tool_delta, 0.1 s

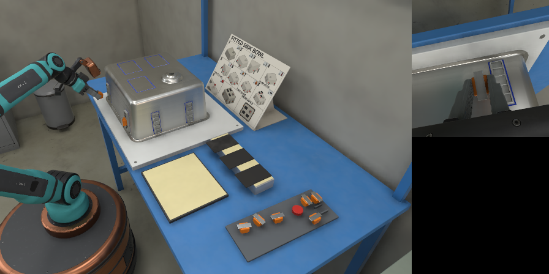R -483 707 1178, 54 78 33, -54 1 84, 23. Base. Camera 794, 0 63 78, 100 0 0

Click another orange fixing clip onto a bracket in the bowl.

R507526511502483503477 B500500500
